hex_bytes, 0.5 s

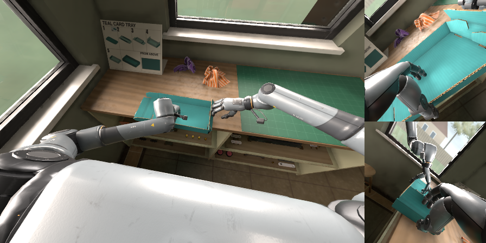R 192 537 350, -34 94 7, -92 -35 20, 40, tips 17 18 123, 26 75 124, 6 74 124, -15 75 121. L -42 597 355, -3 99 -15, -20 -16 -97, 86, tips 17 2 124, 28 -100 125, 6 -101 123, -17 -95 121. Base. Head 10 60. Camera 1423, 0 87 50, 100 0 0

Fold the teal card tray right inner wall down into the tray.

7FE94B8F48008008009548008008008008008008008008008008008008008008008008008001C8800800800800800800800800800800800800800800800800800
